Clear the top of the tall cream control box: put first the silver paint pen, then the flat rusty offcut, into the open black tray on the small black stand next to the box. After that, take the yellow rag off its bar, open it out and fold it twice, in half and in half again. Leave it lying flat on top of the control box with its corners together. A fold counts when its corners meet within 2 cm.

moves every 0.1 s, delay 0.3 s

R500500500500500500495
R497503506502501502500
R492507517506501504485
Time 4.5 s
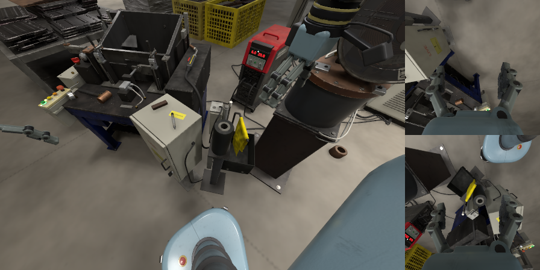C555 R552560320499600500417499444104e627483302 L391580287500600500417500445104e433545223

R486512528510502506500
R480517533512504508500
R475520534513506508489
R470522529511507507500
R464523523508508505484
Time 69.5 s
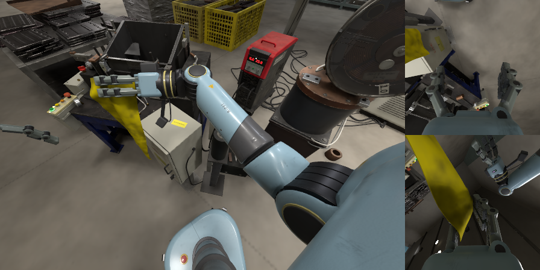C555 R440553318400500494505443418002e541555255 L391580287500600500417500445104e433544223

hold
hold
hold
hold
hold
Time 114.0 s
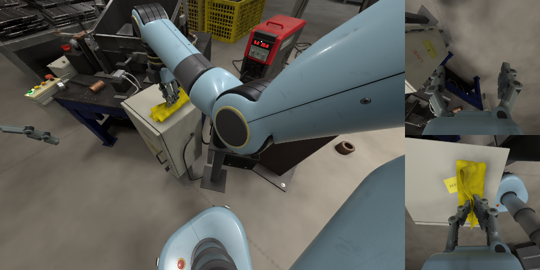C555 R471588344499600499582500443003e519542282 L392580287500600500417500445104e433545223

hold
hold
hold
hold
L504499500501497498500
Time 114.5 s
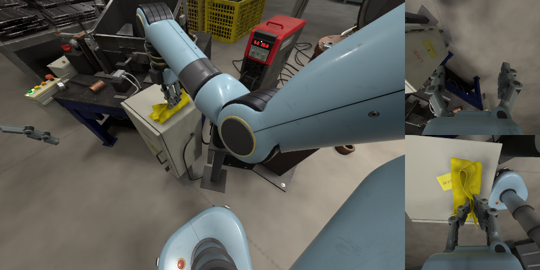C555 R472587342497600497582501442003e521543281 L392580287500600500417500445104e433545223

L507499502502493495500
L510499503502489493500
L512499503503486491500
L514499503503485490500
L514499503503485489500
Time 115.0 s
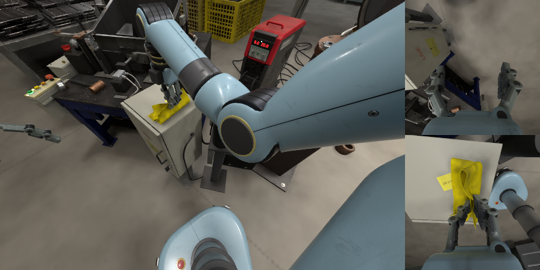C555 R472587342497600497582500442003e521543281 L395580288508600503424508435104e433545222

L513499504504485489500
L513499504504485490500
L513499504504485490500
L513499504504485489500
L513499504503486489500
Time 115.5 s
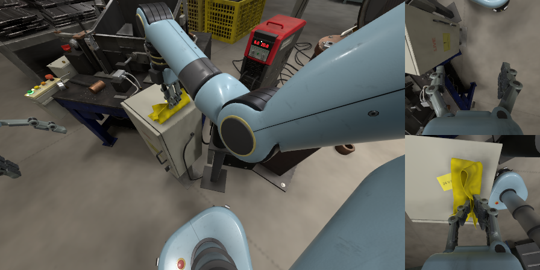C555 R472587342497600497582500442003e521543281 L402580290523596513446523419104e431546219

L513499504503486489500
L513499505503485489500
L513499505503485489500
L513499506503486488500
L514500506502487487500
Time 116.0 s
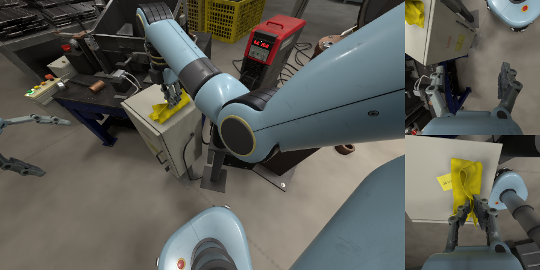C555 R472587342497600497582500442003e521543281 L409579293537588528480537409104e431548213

L514500507502487487500
L514500507502487487500
L514501507501488486500
L513501508500489486500
L514501509500489485500
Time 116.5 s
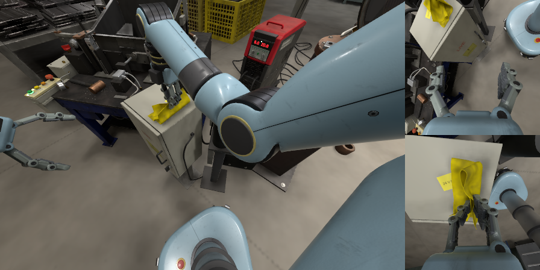C555 R472587342497600497582500442003e521543281 L417579296548577542513541410104e432550208

L514501510500490484500
L514502510500491484500
L513502511499492484500
L513502511499493483500
L512502512499494483500
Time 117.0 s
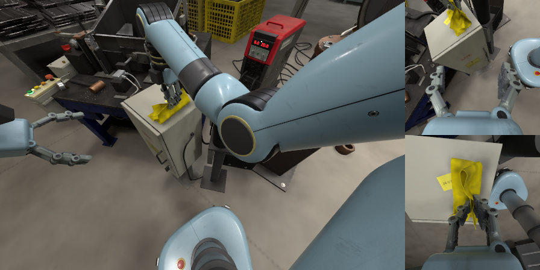C555 R472587342497600497582500442003e521543281 L423580301559563550538533414104e434551207

L512503512498494483500
L512503512498495482500
L512503512499495482500
L512503512499495482500
L513503513498496483500
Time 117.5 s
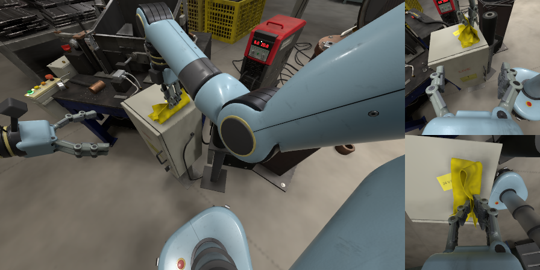C555 R472587342497600497582501442003e521543281 L430582308571543556556514418104e435550210

L514504514498496483500
L516505517498495483500
L519506519498496484500
L522505520499497489500
L524506519500498494500
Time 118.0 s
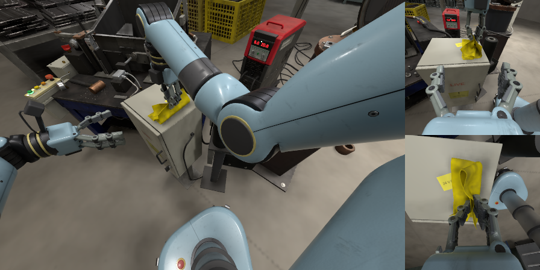C555 R472587342497600497582500442003e521543281 L438584316577520561564491423104e436548218

L521505516
L516504512
L509502507
hold
hold
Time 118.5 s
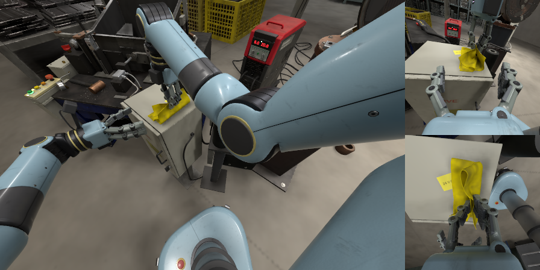C555 R472587342497600497582500442003e521543281 L449587325577511563564483425104e439545227

hold
hold
L507501506
L514501512499501500500
L518501515
L518501514
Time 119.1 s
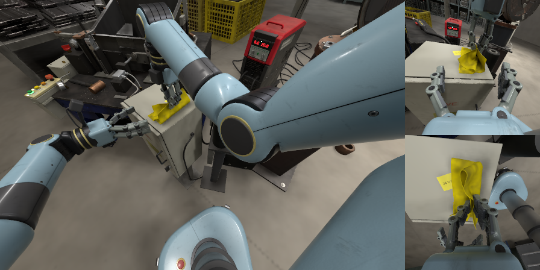C555 R472587342497600497582500442003e521543281 L451588327576512563564483425104e440544228

L517501513500501500500
L516502512500501500484
L512502508499501500500
L508502502498501500476
L505501499498501499500
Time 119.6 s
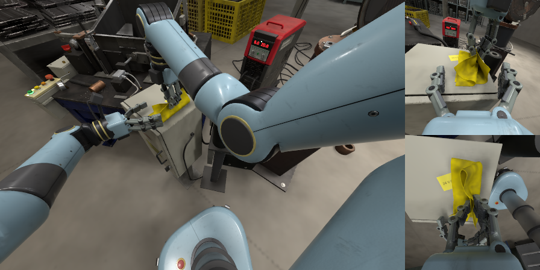C555 R472587342497600497582501442003e521543281 L460588334578512562563482424103e441539237

R500499500 L503501498498501499483
L503501498498501499500
L504501497498501499472
L504501495498501498500
L504500494497502498469
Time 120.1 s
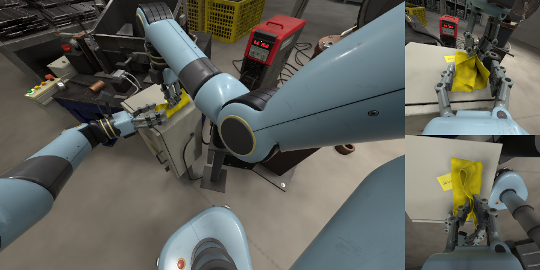C555 R472587342497600497582500442003e521543281 L463589334579513560561478424062e442537239

L503500493497502498500
L503500493497502497490
L502500495498501498492
L501499497499501499500
L501500498
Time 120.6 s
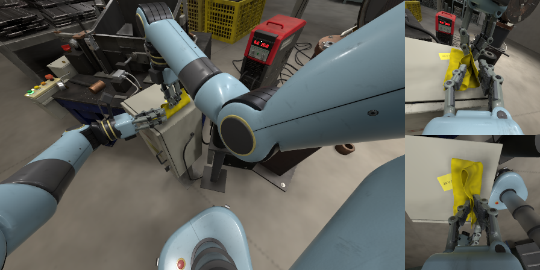C555 R472587342497600497582500442003e521543281 L465590331581513557558472423023e443539237

hold
hold
hold
L499499501500499500511
L498498502501499501528
L498498503502499502500
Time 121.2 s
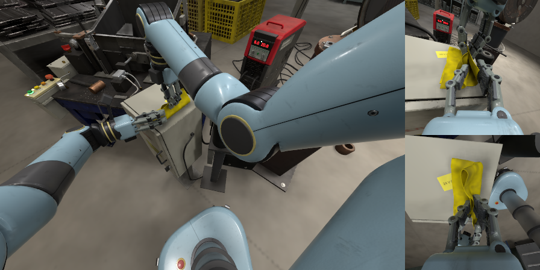C555 R472587342497600497582500442003e521543281 L465590331582512556557471423019e443539237

L497498504503498502536
L497497505503498502500
L496498505502498501527
L495498506501497501500
L494498505501497501527
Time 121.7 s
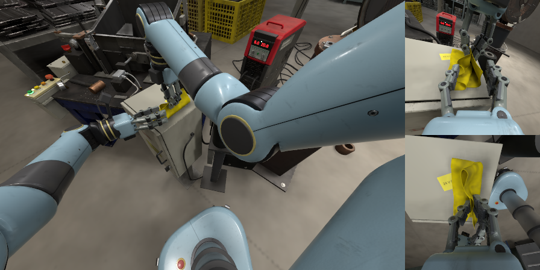C555 R472587342497600497582500442003e521543281 L463589333580513559560476424068e443539236

L494498505501498500500
L495499504500498500511
L496499504500498500500
hold
L499499501500499500500
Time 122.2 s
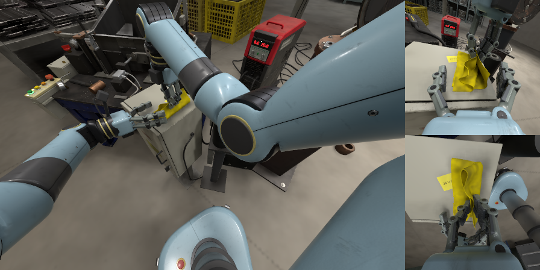C555 R472587342497600497582500442003e521543281 L461588336577513563564477426104e442538238

hold
hold
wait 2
R501494499
R501489499
R501486499
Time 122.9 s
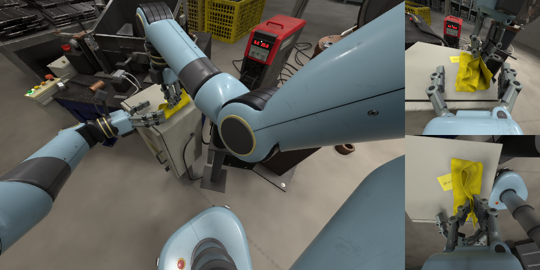C555 R472587342497600497582500442003e521543281 L460588336576512563564477427104e442538238

R501487499500499499500
R500488499
R500490499
hold
R501498500
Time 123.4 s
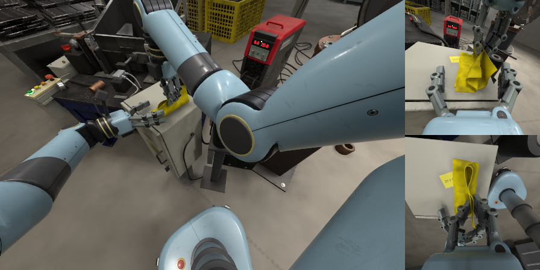C555 R473582342498600497582500443003e519542281 L460588336576512563564477427104e442538238

hold
hold
hold
hold
hold
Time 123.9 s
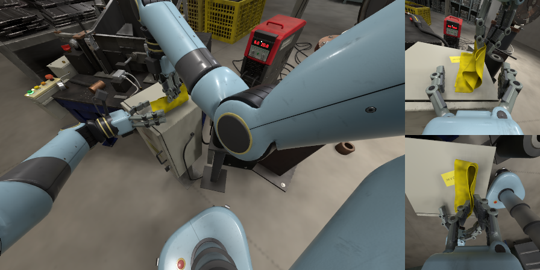C555 R473580342498600497582500443003e519542281 L460588336576512563564477427104e442538238

hold
hold
hold
hold
hold
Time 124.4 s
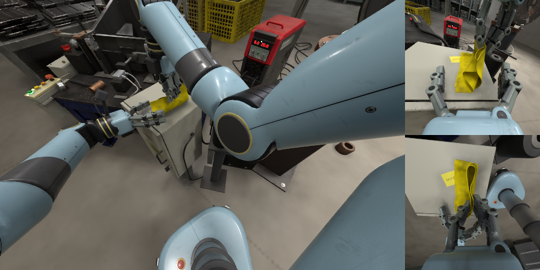C555 R473580342498600497582500443003e519542281 L460588336576512563564477427104e442538238

hold
hold
hold
hold
hold
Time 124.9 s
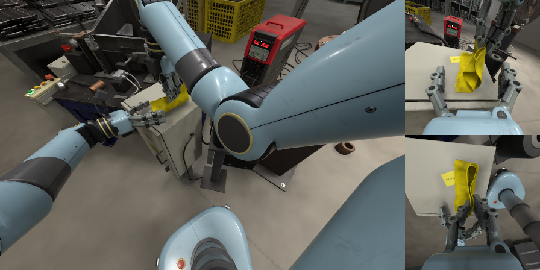C555 R473580342498600497582500443003e519542281 L460588336576512563564477427104e442538238

R501500499500500501500 L494499492
R502500498 L488499485500501500500
R502501497499499501500 L485499481
R502501498499499501500 L486499482501501500493
R502501499499499501500 L488500482501502500500
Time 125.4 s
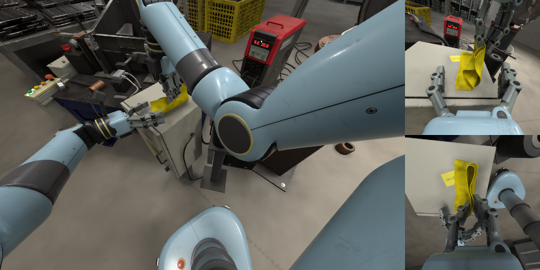C555 R473580341497600497582501443003e520543281 L458588333577513563564477427104e442541234

R502500499499499501500 L491499484501503500477
R502500498499499501500 L496499486500503500500
R503500498499499501500 L500500489500503500472
R503501499499499501500 L503501491500503500500
R502501499499499501500 L504500493500504500477
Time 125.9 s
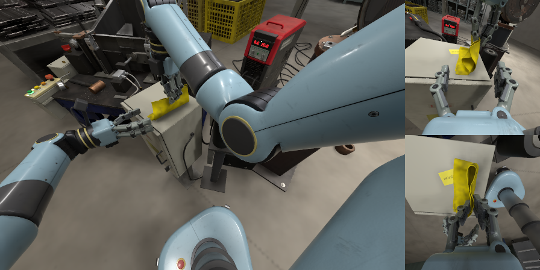C555 R474580341495600495583501445003e522544281 L452588324579512560562478424080e440545227

R502501499499499501500 L505500494500503500500
R502500498 L504500495500503499488
R502500498499500501500 L503500496
R501500498499500501500 L501499498500501500500
hold
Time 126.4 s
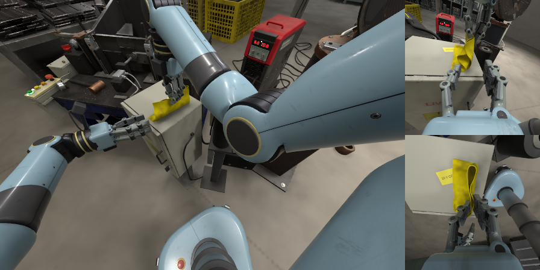C555 R476581340494600493584502446003e523544281 L454588320582512555557477421045e440545226

hold
R500500500
hold
hold
hold
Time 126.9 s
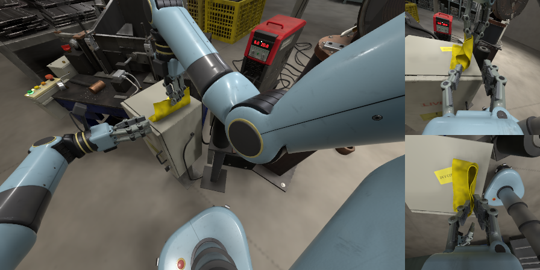C555 R476581340493599492584502446003e524545281 L454588320583512555556477420045e440545226

hold
L505500503501501500493
L510500506501502500491
L511499507
L510500507
L510499506500501501500
L510499506
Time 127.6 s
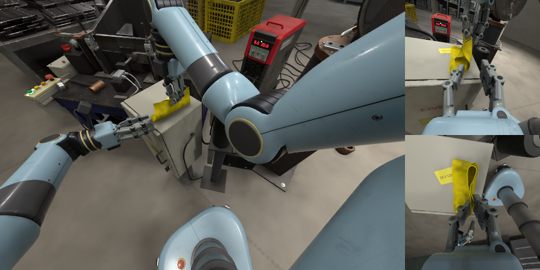C555 R476581340493599493584502446003e524545281 L457588322584512554555478419036e441544229

L509500506
L509500506
L509499506500501500500
L508499505
L505499503
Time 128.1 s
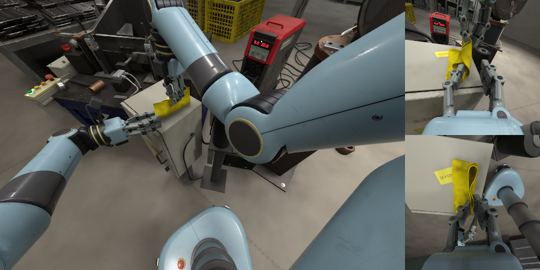C555 R476581340493599493584502446003e524545281 L463588326584512553554478419036e443542232

hold
hold
hold
L502498502500501499500
L504495503500502498500
L504492503500502497500
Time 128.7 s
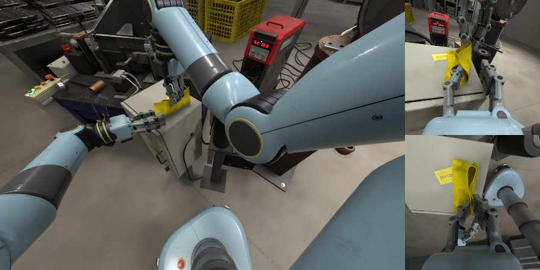C555 R476581340493599493584502446003e524545281 L465588327585512552553479418036e444541234

L502490501501502497500
L501490499501502498500
L500490499501502498500
L500490499501502498500
L500490499501502498500
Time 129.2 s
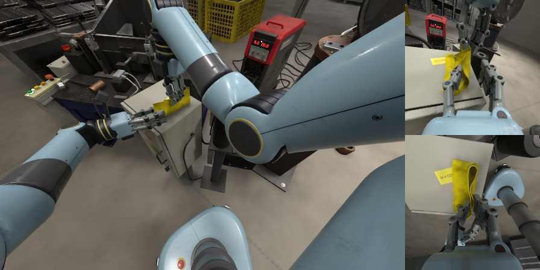C555 R476581340493599493584502446003e524545281 L466584328587508549550477416036e443539236

L500491498501502498500
L500491498502501498500
L500494499
hold
hold
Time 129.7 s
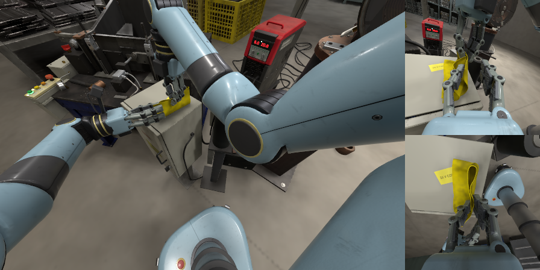C555 R476581340493599493584502446003e524545281 L466580328588504547546477414036e443539236

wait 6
L498499502500500500508
L496499504500499500523
L494498506499497500500
L492498506499496501529
L492498507500496501500
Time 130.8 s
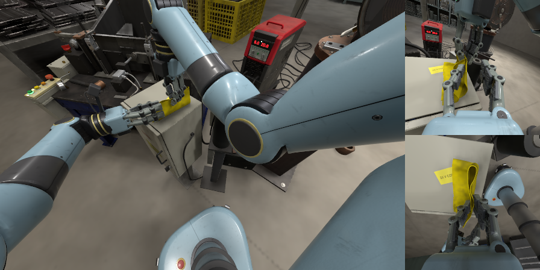C555 R476581340493599493584502446003e524545281 L465579328588503547547477414046e442539237

L492498508500496501513
L492498507500496501500
L494499505500497500508
L496499503500498500500
L498499503
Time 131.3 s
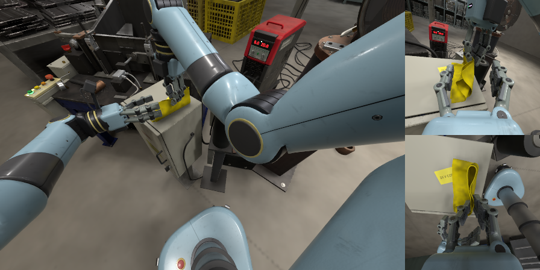C555 R476581340493599493584502446003e524545281 L461578332585505553552477418085e441538237

hold
hold
hold
L493501490500500501497
L486503481499499501491
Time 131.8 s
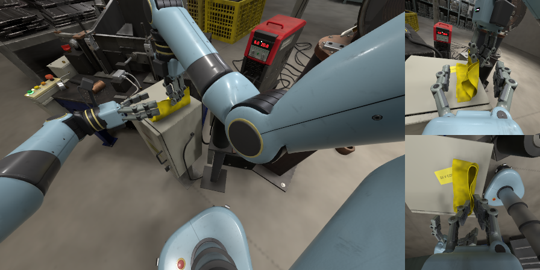C555 R476581340493599493584502446003e524545281 L460578334584505555554477419088e440538238

L484505476
L485506477500500501483
L491510481500501502500
L498514486499501502472
L504516491498501502500
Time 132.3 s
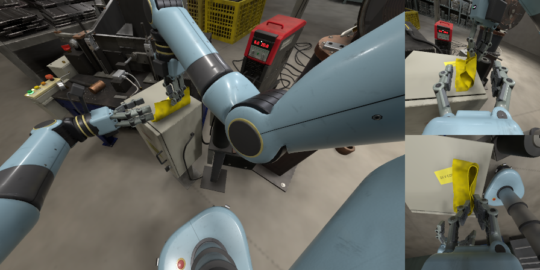C555 R476581340493599493584502446003e524545281 L453580325583507555556477420073e440544229

L507515495498501502487
L510511500499501502500
L512506505
L513502508
L512500508500501500500
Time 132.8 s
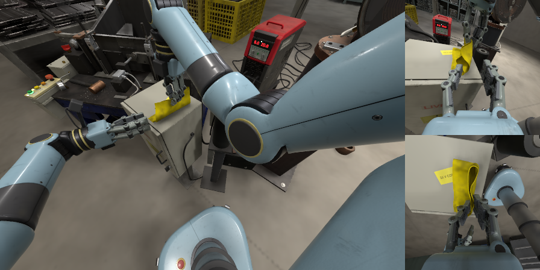C555 R476581340493599493584502446003e524545281 L454587320583511554555477420041e441545227

L512500509
L512500510
L512500509500500500500
L511498509501500499505
L508496508
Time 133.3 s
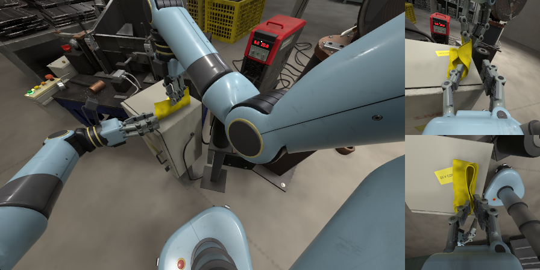C555 R476581340493599493584502446003e524545281 L461588325584511553554478419041e443542232

L503495507500499499513
L500493506499498499500
L498492505499498499514
L496492504500498499500
L495492504500498498519
